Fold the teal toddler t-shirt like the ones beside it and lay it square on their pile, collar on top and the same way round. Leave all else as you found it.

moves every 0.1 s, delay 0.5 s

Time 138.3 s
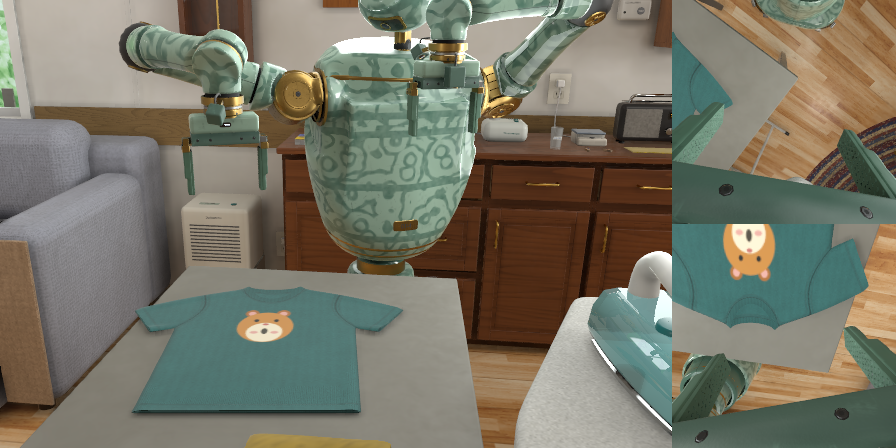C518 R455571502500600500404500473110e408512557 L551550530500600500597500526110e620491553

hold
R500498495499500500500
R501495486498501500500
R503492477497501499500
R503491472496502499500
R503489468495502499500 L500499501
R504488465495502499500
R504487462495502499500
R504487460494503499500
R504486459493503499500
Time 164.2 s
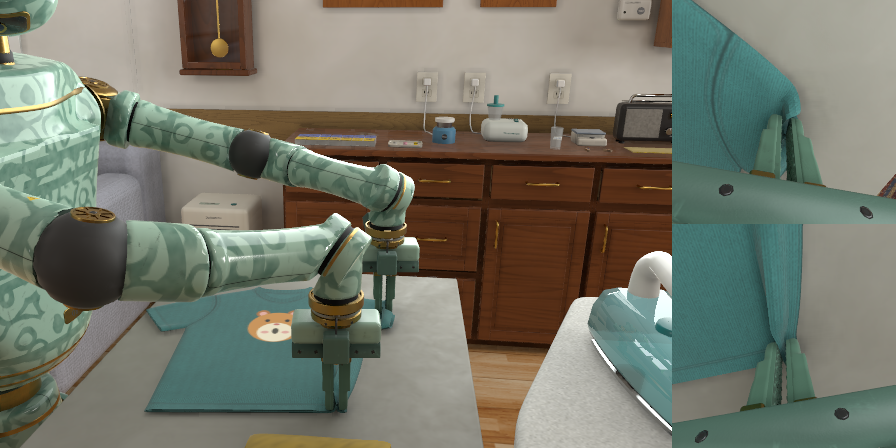C518 R501622424500600500600500500004e443553381 L523622490500600499600500500004e462560531

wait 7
R500499500 L498497501
R500497500 L497492502
R501493501500501500500 L496484502
R501489501e502491500 L495477503501501501500
R501487500500501500500e502489500 L495472503
R501486500500501500500 L495470503500501501500
R502485500500502500500 L496469502500501500500
R501485500 L497469502500501500500
R502483500500501500500 L498471500500501500500
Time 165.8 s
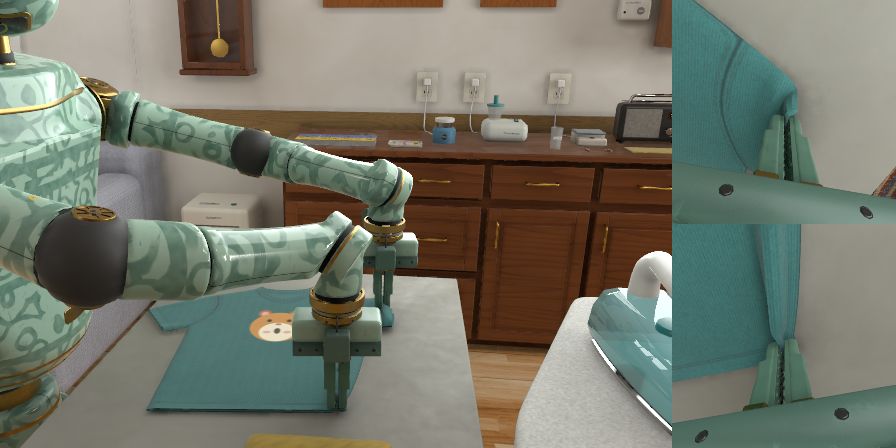C518 R501621424500600500600500500004e443553381 L522618491500600500600500500004e463559534

R503482500500501499500 L499471500500501499500
R503481500499501498500 L500471500500502497500
R504478500499501498500 L500471500500502496500
R504477500500501497500 L500471500500501496500
R505475500500501496500 L500470500499501495500
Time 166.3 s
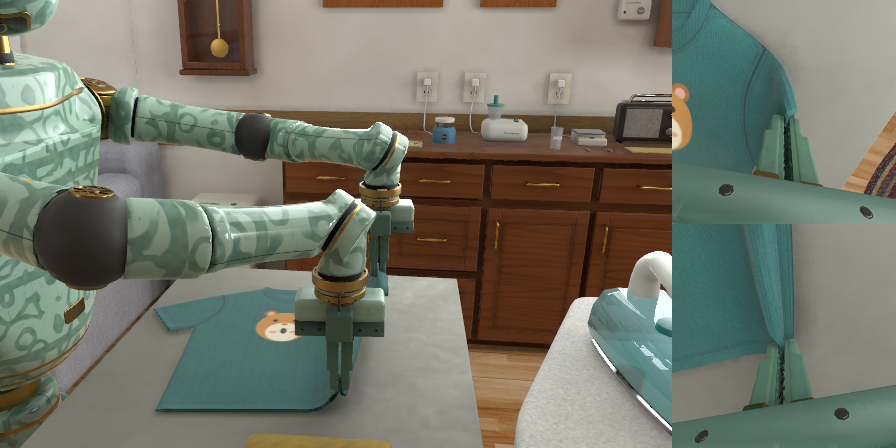C518 R502614424500600500600500497004e444548381 L520603492500600500600500498004e464552539

R505474500499501495500 L501469500499501493500
R505473500499502495500 L501469499499501493500
R505473499499502495500 L501469499500501493500
R505473499500501495500 L501469499500501493500
R504473500500501495500 L500470500499501493500
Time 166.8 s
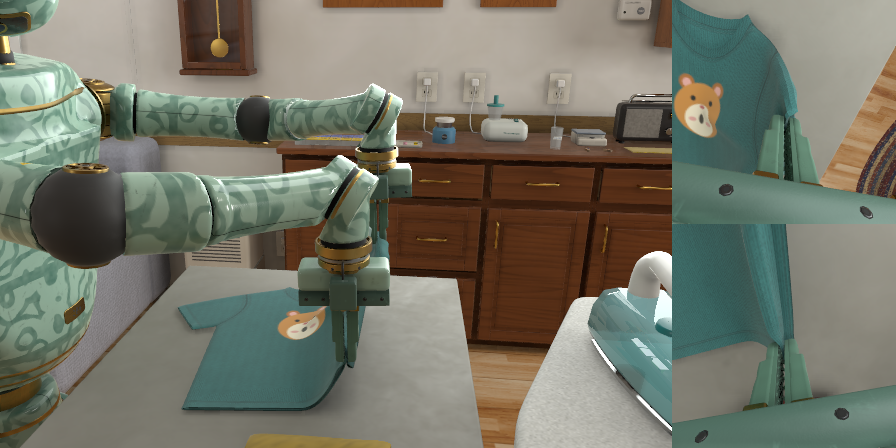C518 R504603424504600500600496496004e444542380 L520588492505600500600495495004e464545541

R504473500499501495500 L500470500499501493500
R504472500499501494500 L501470500499501493500
R504472500499501494500 L502469500500501494500
R504470499499501494500 L502467500500501493500
R504468500500501493500 L502466499500501492500
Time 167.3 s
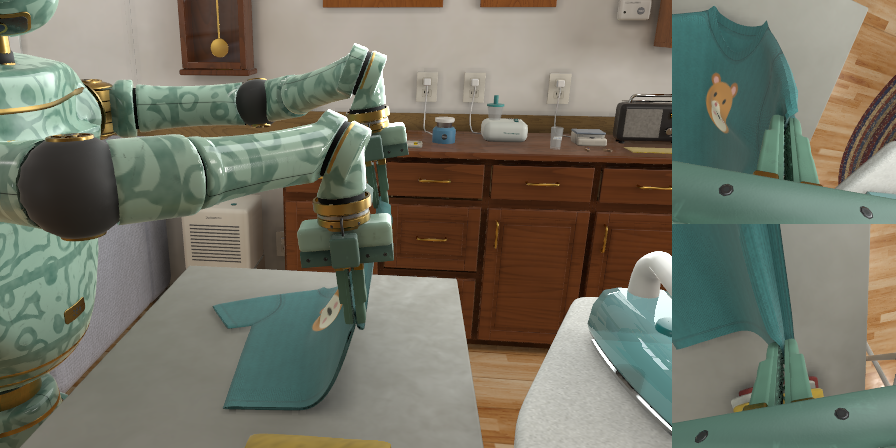C518 R507590423513599498599487493004e443535379 L520572492518598498598482494004e464537545

R505466500500501492500 L502465500499501491500
R505464499499501492500 L502463499499501491500
R504464500499501492500 L503463500499501491500
R504465500499501492500e494482499 L503464500500501491500
R504465500499501492500e494482500 L502465499500501491500
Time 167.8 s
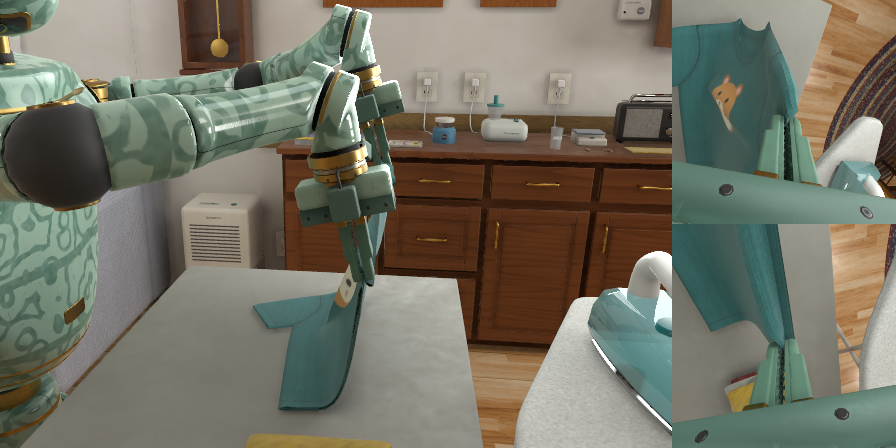C518 R510575423523597497597477491004e442527378 L521555492530595497595470492004e463529547

R504466500499501491500e495485500 L503465499499501491500
R504467500499501492500e495486501 L503467500499501491500
R504469499499501492500 L502470500500501491500
R503472500499500493500 L502472500500501492500
R502476500500500494500 L502475499499500493500
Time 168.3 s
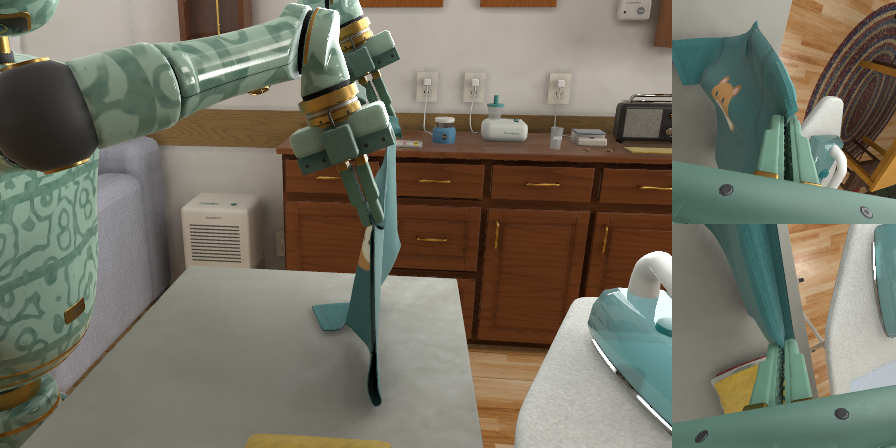C518 R512556423536593495592463490004e440519377 L523537492545589495589455491004e462521547

R502479500500501494500 L502480499499500494500
R502482500500501495500 L502483500500500495500
R501487500499500497500 L501488501
R500492500499500498500 L500492500500500498500
R500496500
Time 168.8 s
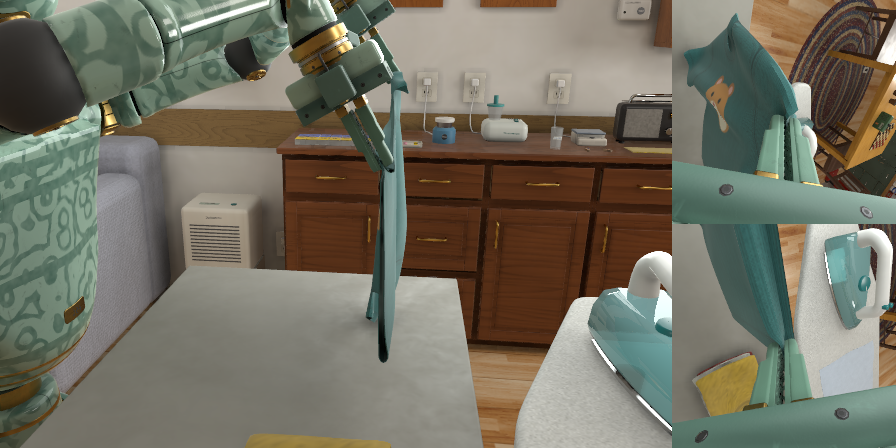C518 R515540423549587493586450490004e437511378 L524520491558581493581442490003e460515547

L499498500
hold
hold
hold
hold
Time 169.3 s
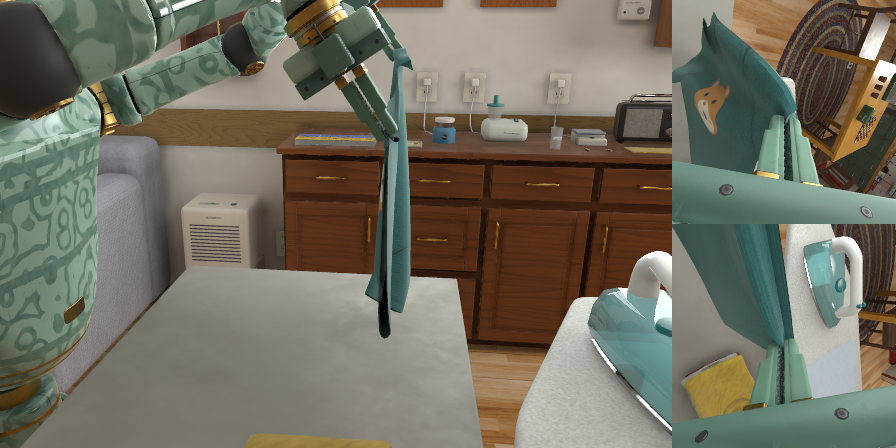C518 R516532423555583492582444489004e436508378 L525512491563577492577436490003e459512545

R499499499
hold
R499499500
hold
hold
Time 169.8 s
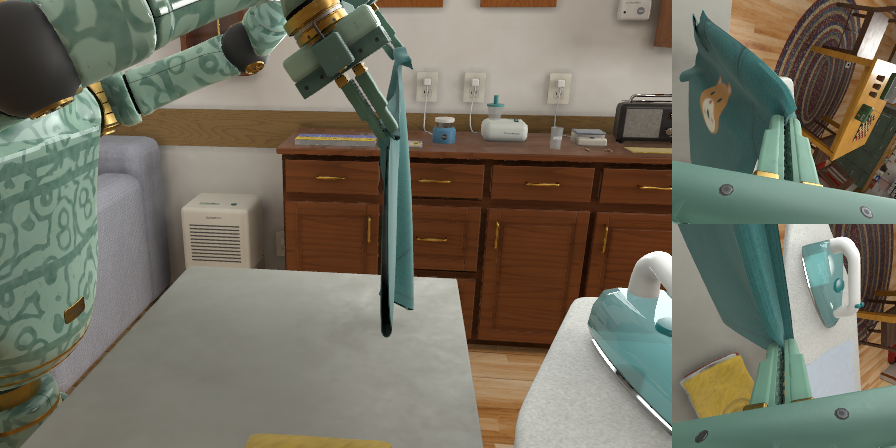C518 R516532423555583492582444489004e436508378 L525512491564577492576436490003e459512546

R499499500
hold
hold
hold
hold
